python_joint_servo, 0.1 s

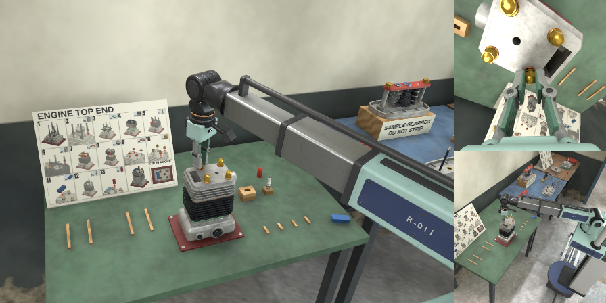R joints -23 92 151 151 0 -92 170, 750 299 231, 0 0 -100, -55 84 0, 14. Torso joints 698. Base. Camera -109 606 850, 77 -35 -54, -36 -93 8
arm.servo_j([-0.402, 1.611, 0.151, 0.151, 0.003, -1.609, 2.963])
arm.gripper.move(0.014)
torso.move(0.698)
base.move(0.000, 0.000, 0.000)

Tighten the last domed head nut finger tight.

arm.servo_j([-0.402, 1.610, 0.151, 0.151, 0.003, -1.608, 2.963])
arm.gripper.move(0.029)
